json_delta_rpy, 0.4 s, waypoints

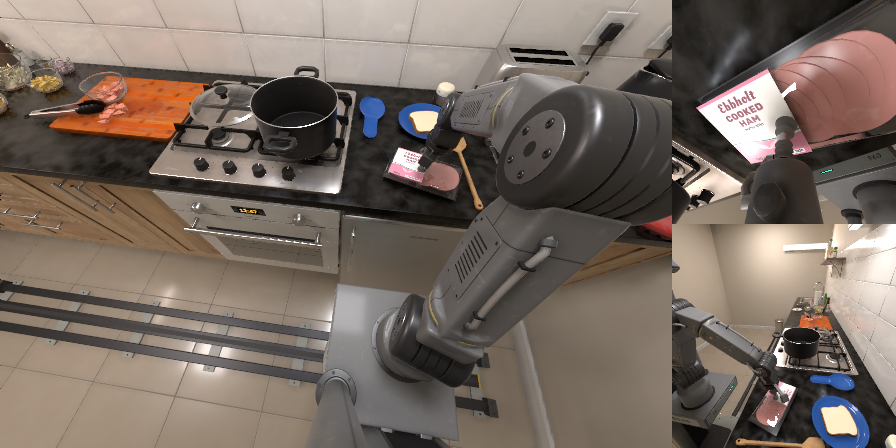R 513 -22 34, 13 10 -99, -49 -86 -15, 0. Base. Camera 6 161 534, 50 7 -86, 14 -99 0

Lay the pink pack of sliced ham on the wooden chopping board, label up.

{"arm": {"position": {"x": 28.4, "y": 7.5, "z": 156.7}, "rotation": {"roll": 2.2, "pitch": -7.0, "yaw": -20.2}}}
